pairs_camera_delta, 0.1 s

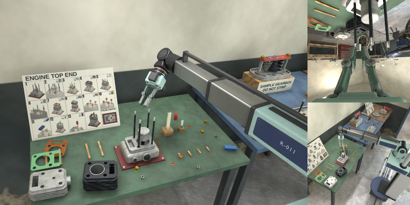R -41 0 1130, -44 87 -22, 85 33 -40, 11. Base. Camera 850, 8 -84 -54

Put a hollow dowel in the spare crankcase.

position x=+25 y=+2 z=-13 rotation rx=-0.1 ry=+1.6 rz=+1.1 grip=-5 | base forward=+0 left=+0 turn_left=+0.0
